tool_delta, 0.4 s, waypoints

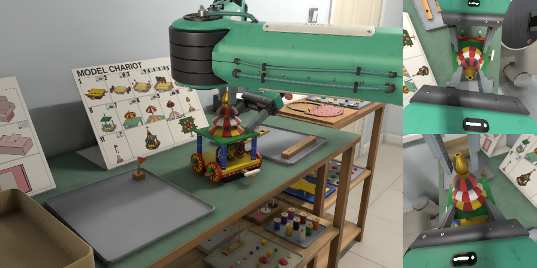R 104 305 952, -69 53 -50, -59 0 81, 75. L 66 227 925, 0 100 1, 47 1 -88, 36. Base. Camera 436, 0 33 94, 100 0 0

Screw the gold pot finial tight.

R494500503500498500500 L500500501500500395500 B500500500
